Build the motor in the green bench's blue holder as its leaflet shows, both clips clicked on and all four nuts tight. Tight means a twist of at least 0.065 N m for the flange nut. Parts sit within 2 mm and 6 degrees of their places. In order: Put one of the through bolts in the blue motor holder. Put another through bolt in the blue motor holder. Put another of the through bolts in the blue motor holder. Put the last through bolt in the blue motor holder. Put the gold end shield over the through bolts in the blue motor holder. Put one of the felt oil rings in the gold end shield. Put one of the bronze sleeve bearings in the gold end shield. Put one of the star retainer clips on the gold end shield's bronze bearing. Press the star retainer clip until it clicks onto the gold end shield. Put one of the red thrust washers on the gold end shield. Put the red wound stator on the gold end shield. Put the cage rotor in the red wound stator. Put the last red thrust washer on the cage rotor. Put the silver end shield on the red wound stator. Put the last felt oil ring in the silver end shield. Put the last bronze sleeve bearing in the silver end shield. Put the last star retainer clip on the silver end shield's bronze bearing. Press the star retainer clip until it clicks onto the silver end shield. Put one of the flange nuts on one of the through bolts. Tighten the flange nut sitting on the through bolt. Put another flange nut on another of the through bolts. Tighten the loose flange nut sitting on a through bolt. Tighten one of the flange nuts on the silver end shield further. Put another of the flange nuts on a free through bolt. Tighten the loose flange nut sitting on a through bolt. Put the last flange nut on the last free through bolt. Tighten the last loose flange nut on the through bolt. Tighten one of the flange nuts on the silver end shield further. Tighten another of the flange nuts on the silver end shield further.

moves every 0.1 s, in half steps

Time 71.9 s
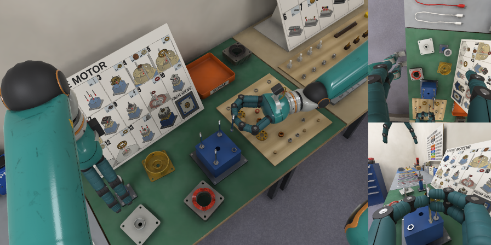C556 R519659356404502473473500596000t500491630i512506630m488507630e634614386 L453619305500600500442500581126t500575645i512426647m488426647e480578238

R498512448500476500500
R498512458
R498512472
hold
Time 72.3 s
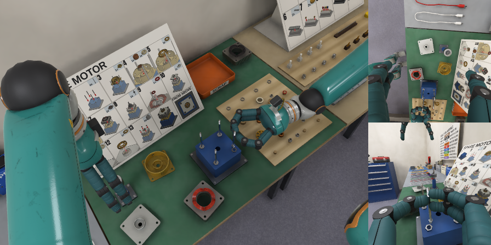C556 R519662346407502463463500593000t500491630i512506630m488506630e630616386 L453619305500600500442500581126t500575645i512426647m488426647e480578238

hold
R500502500500480497500
R499506501498462496500
R499508501500454494500t500509493m500495498
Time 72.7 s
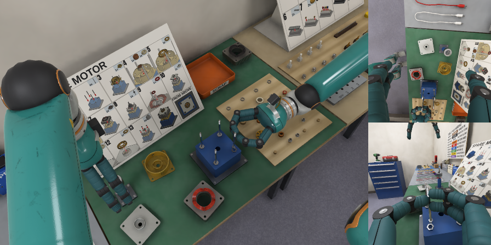C556 R519662346413503451451501587000t500491630i512506630m488506630e626613386 L453619305500600500442500581126t500575645i512426647m488426647e480578238

R501508501500456494500e435472495
R501508501498472496500e454484494
R501510499
hold
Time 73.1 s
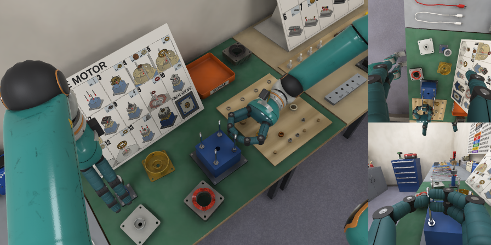C556 R519664346425505434434503575000t500491630i512506630m488506630e617609385 L453619305500600500442500581126t500575645i512426647m488426647e480578238

hold
hold
R497500500501500499500
hold
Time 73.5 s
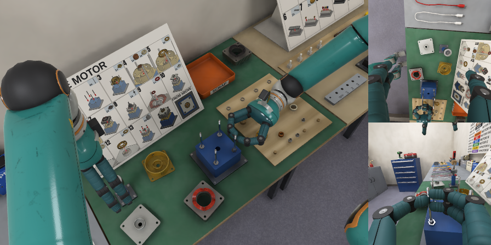C556 R519664346425505434434503575000t500491630i512506630m488506630e616610385 L453619305500600500442500581126t500575645i512426647m488426647e480578238

R497500500503500497500
hold
R499500501
hold
hold
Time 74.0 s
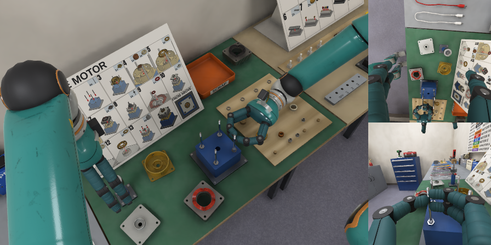C556 R519664346425507434434503575000t500491630i512506630m488506630e616609385 L453619305500600500442500581126t500575645i512426647m488426647e480578238

hold
R500500500500502500500
hold
R500502500500502500500
hold
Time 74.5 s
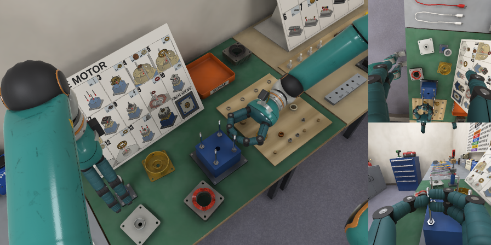C556 R519665346425507435435503576000t500491630i512506630m488506630e617609385 L453619305500600500442500581126t500575645i512426647m488426647e480578238

R500504500t500509492i500495498m500496499
R500504500
R500506500
R500506500
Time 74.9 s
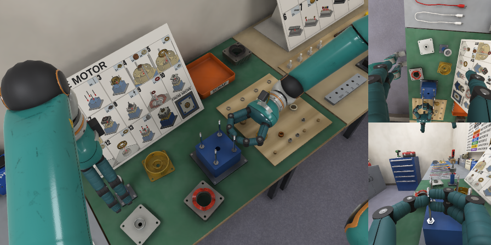C556 R519665346424507435435503576000t500491630i512507631m488507630e616610385 L453619305500600500442500581126t500575645i512426647m488426647e480578238

hold
hold
Rt500507495i500496498m500496499
Rt500502498i500499499m500499499
Rt500499500i500501500m500501500
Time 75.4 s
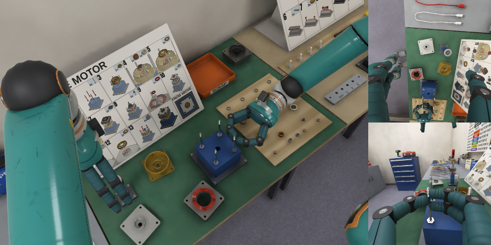C556 R519666346424507435435503576000t500491630i512507631m488507631e616610385 L453619305500600500442500581126t500575645i512426647m488426647e480578238

Rt500498500i500502500m500502500
Rt500496500i500504500m500504500
Rt500491500i500509500m500509500
Rt500493500
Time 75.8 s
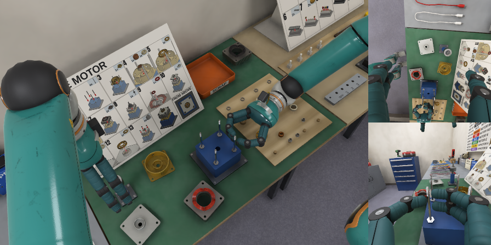C556 R519666346424507435435503576010t500485630i512512631m488513630e616610385 L453619305500600500442500581126t500575645i512426647m488426647e480578238

hold
hold
hold
R501500501
R510500507
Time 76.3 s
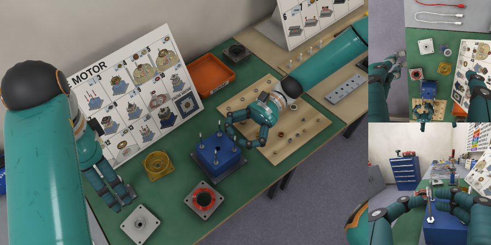C556 R519666346424507435435503576017t500482630i512516631m488516631e616610385 L453619305500600500442500581126t500575645i512426647m488426647e480578238

R519498514
R528496525
R536492532
R539476532
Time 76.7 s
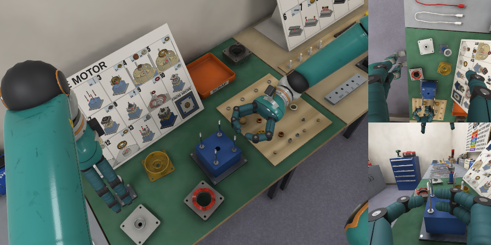C556 R525665351424507435435503576017t500482630i512516631m488516631e621608385 L453619305500600500442500581126t500575645i512426647m488426647e480578238

R539456532
R539438535
R537432533
R531440528
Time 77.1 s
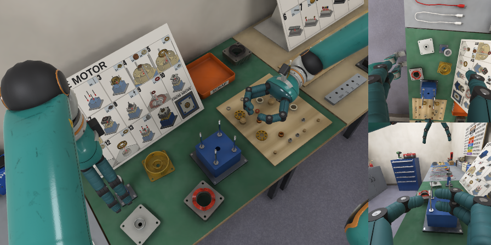C556 R533653358424507435435502576017t500482630i512516631m488516631e632599385 L453619305500600500442500581126t500575645i512426647m488426647e480578238

R524454518
R512476511
Re499490499
R500500500
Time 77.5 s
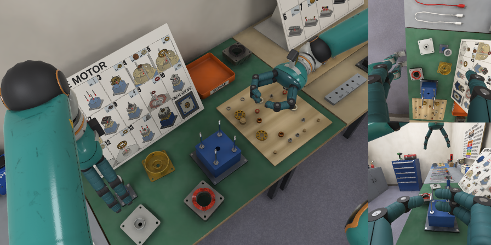C556 R536647361424507435435503576017t500482630i512516631m488516631e636595385 L453619305500600500442500581126t500575645i512426647m488426647e480578238

hold
hold
Rt500494506i500507506m500507506
Rt500477515i500524515m500524515
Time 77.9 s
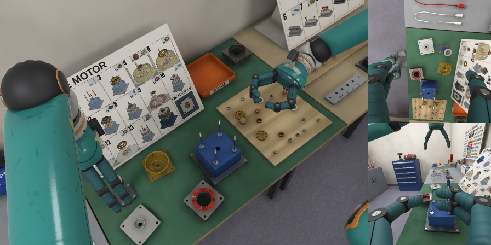C556 R536647361424507435435503576024t500479633i512520634m488520634e635594385 L453619305500600500442500581126t500575645i512426647m488426647e480578238

Rt500459517i500544517m500544517
Rt500454510i500549509m500549509
Rt500468502
Rt500481497i500517497
